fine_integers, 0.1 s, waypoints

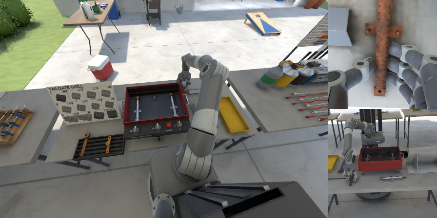R 723 -241 23, 0 0 -100, 13 99 0, 17, tips 0 -22 175, 30 17 178, 0 17 178, -30 17 178. Base. Head -15 55. Camera 10 138 773, 55 -15 -82, -26 -97 0
72276,-24091,2330,-2061,-31331,2,1650,0,-2247,17529,3034,1749,17794,0,1733,17791,-3034,1704,17791,0,0,0,-2626,9597

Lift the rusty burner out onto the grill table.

72314,-24091,2315,-2056,-31310,10,1582,0,-2331,17503,3034,1858,17782,0,1855,17765,-3034,1833,17770,0,0,-5,-2654,9593
